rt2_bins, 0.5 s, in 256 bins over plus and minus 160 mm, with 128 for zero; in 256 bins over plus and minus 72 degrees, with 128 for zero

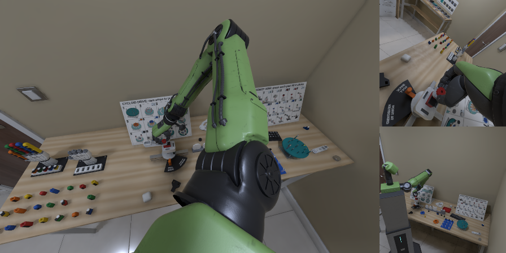R 408 -310 193, -1 -7 -100, 67 74 -6, 17, tips 14 29 124, 23 61 125, 6 61 125, -10 40 59. Base. Head -58 50. Camera 90 -65 757, 34 -54 -77, -85 -53 0

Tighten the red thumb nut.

0 128 127 128 138 132 101 251 127 124 129 128 131 129 128 130 128 128 129 127 128 128 128 128 128
